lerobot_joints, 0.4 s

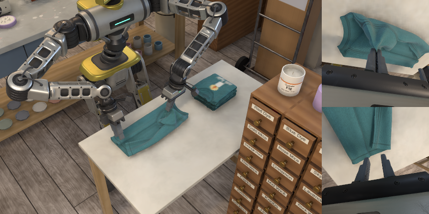R joints 81 64 -108 132 -132 68 -13, 368 -224 68, 34 1 -94, 94 3 34, 28. L joints 93 24 -112 102 -82 58 -94, 384 22 80, -11 -22 -97, 24 -95 19, 2. Torso joints 430. Base. Camera 1236 -658 1139, -58 43 -70, 62 79 -2
{"right_j1.pos": 80.6, "right_j2.pos": 64.1, "right_j3.pos": -108.4, "right_j4.pos": 132.2, "right_j5.pos": -132.2, "right_j6.pos": 67.6, "right_j7.pos": -12.6, "right_grip.pos": 25, "left_j1.pos": 92.5, "left_j2.pos": 23.7, "left_j3.pos": -112.3, "left_j4.pos": 101.5, "left_j5.pos": -81.8, "left_j6.pos": 57.9, "left_j7.pos": -93.7, "left_grip.pos": 2, "t1.pos": 429.5, "forward.pos": 0.0, "left.pos": 0.0, "turn_left.pos": 0.0}

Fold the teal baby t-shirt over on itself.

{"right_j1.pos": 80.6, "right_j2.pos": 64.1, "right_j3.pos": -108.4, "right_j4.pos": 132.2, "right_j5.pos": -132.3, "right_j6.pos": 67.6, "right_j7.pos": -12.6, "right_grip.pos": 25, "left_j1.pos": 90.2, "left_j2.pos": 27.3, "left_j3.pos": -115.1, "left_j4.pos": 108.4, "left_j5.pos": -91.6, "left_j6.pos": 49.8, "left_j7.pos": -84.8, "left_grip.pos": 2, "t1.pos": 429.5, "forward.pos": 0.0, "left.pos": 0.0, "turn_left.pos": 0.0}
